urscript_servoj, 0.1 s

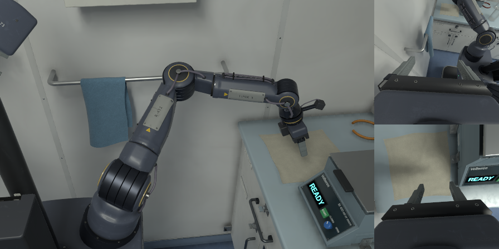R joints 23 56 -99 74 69 66 -16, 246 -755 343, 0 -37 -93, -100 -1 0, 65. L joints -25 1 -24 86 30 88 -84, 391 142 618, 7 -76 -64, -100 -9 0, 110. Torso joints 526. Camera -556 -293 1096, 78 -9 -62, -11 -99 0
servoj([0.3971, 0.9697, -1.7329, 1.2894, 1.2019, 1.1497, -0.2782]) # right
rq_move(104) # right
servoj([-0.4442, 0.0107, -0.4135, 1.5053, 0.5214, 1.5362, -1.4582]) # left
rq_move(0) # left
set_torso([0.526])

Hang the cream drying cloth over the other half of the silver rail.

servoj([0.4453, 0.9971, -1.7150, 1.2564, 1.2415, 1.1443, -0.2808]) # right
